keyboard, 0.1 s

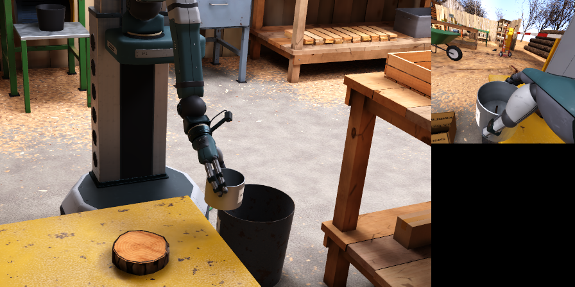R 70 743 1430, 50 84 -23, -14 -18 -97, 96, tips 15 -8 124, 21 106 123, 3 100 126. Camera 875, 2 40 91, 100 -6 0

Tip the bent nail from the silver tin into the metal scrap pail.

> d9 w23 q1 x15
